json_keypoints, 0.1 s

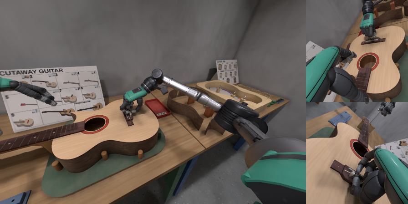R 531 -133 982, 0 25 -97, 0 97 25, 3, tips 17 34 106, 18 61 108, 7 43 66, -10 40 59, -22 41 54. L 483 154 1102, -6 -27 -96, -53 82 -20, 96, tips 15 12 123, 21 -106 124, 4 -106 125, -13 -107 122, -28 -104 102. Base. Camera 146 -42 1301, 74 -41 -54, -45 -89 6
{"right": {"points": [531.3, -162.2, 1098.5, 531.3, -143.7, 979.4, 531.3, -121.6, 985.0], "thumb": [17.5, 34.2, 106.2], "index": [18.4, 61.1, 108.4], "middle": [6.8, 43.1, 66.4], "ring": [-9.9, 40.2, 59.4], "little": [-21.7, 40.7, 53.7]}, "left": {"points": [489.7, 187.1, 1216.9, 451.8, 201.9, 1090.0, 513.5, 106.5, 1113.4], "thumb": [15.0, 12.0, 123.1], "index": [21.1, -105.7, 124.2], "middle": [4.0, -106.2, 125.3], "ring": [-12.5, -106.9, 121.5], "little": [-28.1, -104.4, 102.2]}, "base": [0.0, 0.0, 0.000]}

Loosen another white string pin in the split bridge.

{"right": {"points": [532.9, -161.8, 1098.1, 532.9, -143.8, 978.9, 532.9, -120.6, 984.8], "thumb": [17.5, 33.5, 106.2], "index": [18.4, 61.3, 107.7], "middle": [5.8, 43.1, 72.4], "ring": [-9.9, 39.8, 63.1], "little": [-20.7, 38.7, 56.7]}, "left": {"points": [489.6, 187.0, 1216.9, 451.8, 201.8, 1090.0, 513.4, 106.4, 1113.5]}}
